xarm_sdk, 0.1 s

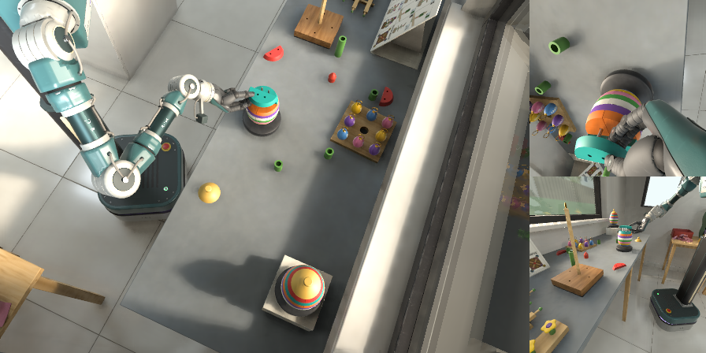R 525 -103 973, 98 21 -1, -1 1 -100, 8, tips 15 34 124, 24 57 126, 6 58 124, -10 43 56, -22 42 51. Base. Camera 471 -813 2061, 7 37 -93, 100 -8 4
arm.set_servo_cartesian([525.2, -102.7, 972.9, -90.7, 0.6, -77.9])
arm.set_gripper_position(75)
arm.move_thumb(15.2, 34.2, 124.5)
arm.move_index(23.7, 57.4, 125.9)
arm.move_middle(5.9, 58.0, 124.5)
arm.move_ring(-10.3, 43.1, 56.0)
arm.move_little(-21.6, 41.9, 51.0)
base.move(0.0, 0.0, 0.0)

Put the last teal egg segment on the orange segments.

arm.set_servo_cartesian([525.3, -103.2, 969.4, -90.7, 0.6, -77.9])
arm.set_gripper_position(0)
arm.move_thumb(18.5, 55.2, 116.5)
arm.move_index(21.8, 44.2, 120.8)
arm.move_middle(5.9, 50.6, 120.6)
arm.move_ring(-10.7, 42.6, 55.8)
arm.move_little(-20.9, 41.1, 51.7)
base.move(-0.1, 0.1, 0.0)
